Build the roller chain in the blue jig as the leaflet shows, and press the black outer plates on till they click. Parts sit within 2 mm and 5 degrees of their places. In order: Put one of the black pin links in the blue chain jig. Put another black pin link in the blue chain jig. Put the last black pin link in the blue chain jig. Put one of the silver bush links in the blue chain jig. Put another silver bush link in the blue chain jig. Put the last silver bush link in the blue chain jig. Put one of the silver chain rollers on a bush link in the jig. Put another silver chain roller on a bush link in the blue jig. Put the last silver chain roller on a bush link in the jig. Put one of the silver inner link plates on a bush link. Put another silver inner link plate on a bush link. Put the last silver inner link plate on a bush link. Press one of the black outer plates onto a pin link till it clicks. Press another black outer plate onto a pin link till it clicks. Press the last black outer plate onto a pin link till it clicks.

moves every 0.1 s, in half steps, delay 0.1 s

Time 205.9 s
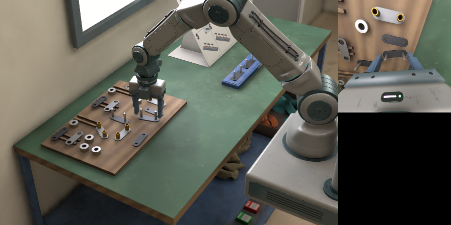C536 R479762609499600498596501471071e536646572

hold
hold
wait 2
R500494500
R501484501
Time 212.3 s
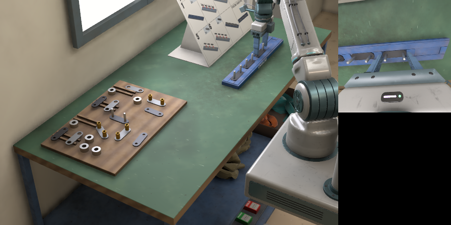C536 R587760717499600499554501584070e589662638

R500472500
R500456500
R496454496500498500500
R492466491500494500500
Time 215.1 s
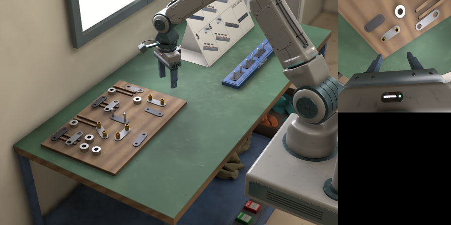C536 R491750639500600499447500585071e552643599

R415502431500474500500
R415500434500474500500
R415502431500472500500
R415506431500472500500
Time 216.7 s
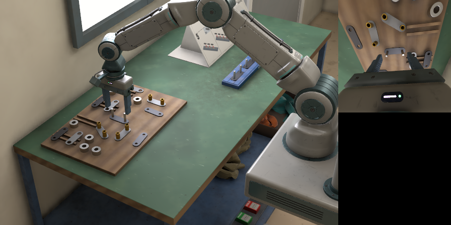C536 R455756609500600499415501553071e531659592

R501524501500498503500
R501520501
R499514501500500500500
R499510501
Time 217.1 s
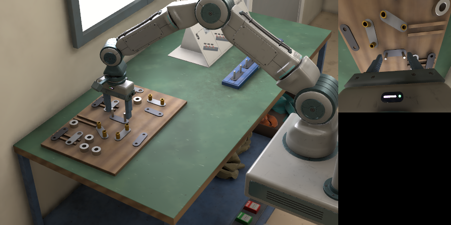C536 R455760609499600499415500552071e531660592

R500506500
hold
hold
R500500500500500500476
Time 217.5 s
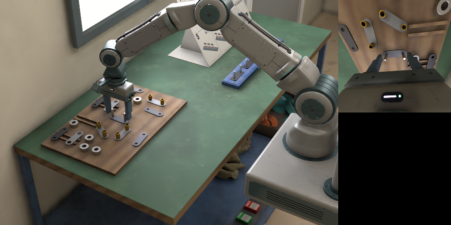C536 R455761609500600499415500553071e530661593

hold
hold
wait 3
R500494500
R501484501
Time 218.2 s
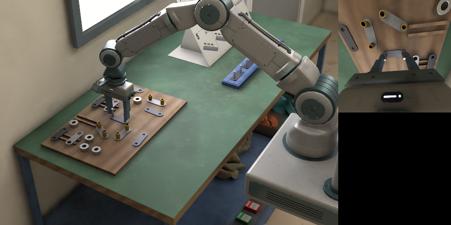C536 R455761609500600499415500553058e530660593

R506462506500504500500
R514446512500508500500
R533436529499516501500
R553440547500522500500
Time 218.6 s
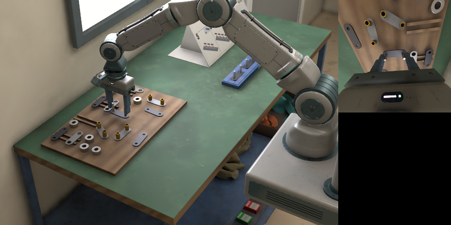C536 R456754610500600499416500555058e533657592

R569456561500524500500
R578474567500524500500
R582488571500524500500
R583496573500524500500
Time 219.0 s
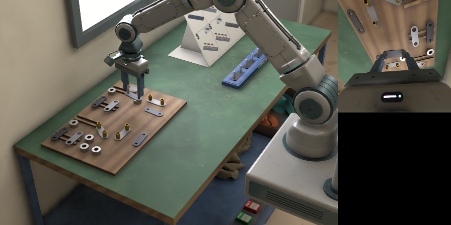C536 R469745622499600499427500568058e544647595

R582500571499524499500
R582500571499524499500
R583498573500524500500
R582498571500524500500
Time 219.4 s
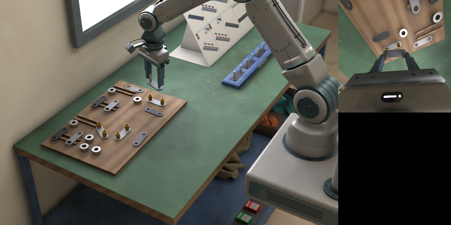C536 R489744639499600499442500581058e556641601

R582498571501524499500
R582500571501524499500
R582500571500524500500
R583498570500524500500
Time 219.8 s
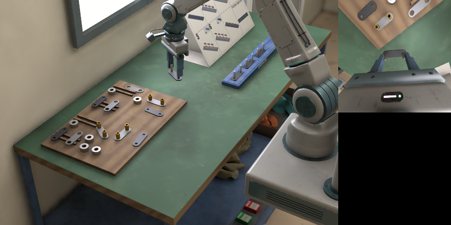C536 R506744654499600500457500590058e563640605

R582498571500524500500
R580498570500524500500
R582500571500524500500
R582500571501524499500
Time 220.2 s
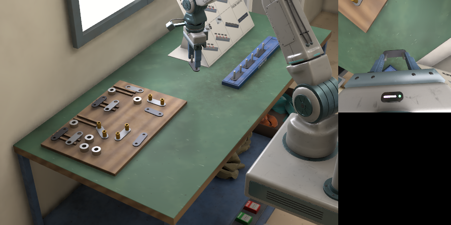C536 R524744670499600499474500597058e570640611

R582500571501524499500
R582500571500524500500
R582500571500524500500
R582498571500524500500
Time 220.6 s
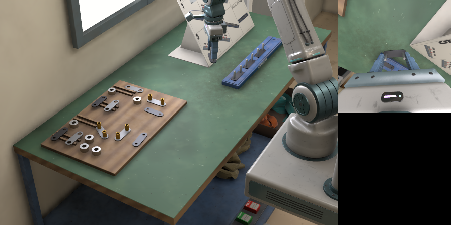C536 R541744685499600500492500600058e576643618

R580500570500524500500
R582500571500524500500
R582500571501524499500
R580498570501524499500
